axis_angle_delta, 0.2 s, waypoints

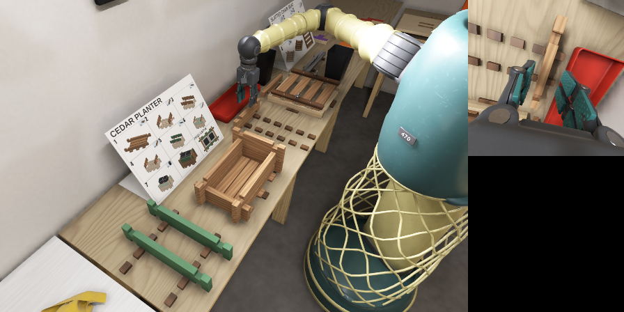R 447 -569 120, 0 0 -100, 59 -81 0, 47. Camera 915 410 854, -27 -65 -71, -92 38 0

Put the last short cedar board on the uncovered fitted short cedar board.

position: -0.1 0.1 -2.6; rotation: -0.39 0.09 -0.92 0.1; gripper: 3.9
